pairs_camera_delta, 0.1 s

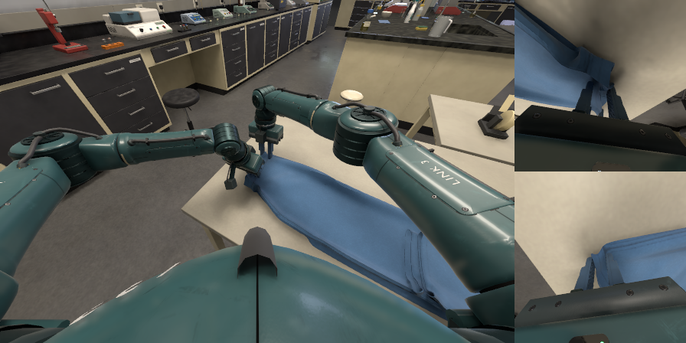R 34 -66 648, 5 72 69, 86 32 -40, 22. L -13 3 582, 28 36 89, -86 -31 40, 26. Base. Head 0 48. Camera 453, 0 -67 -74

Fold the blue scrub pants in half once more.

R: position x=+3 y=+3 z=+2 rotation rx=-0.1 ry=+0.0 rz=+0.0 grip=-5 | L: position x=+2 y=+4 z=+2 rotation rx=-0.6 ry=-0.2 rz=+0.4 grip=-6
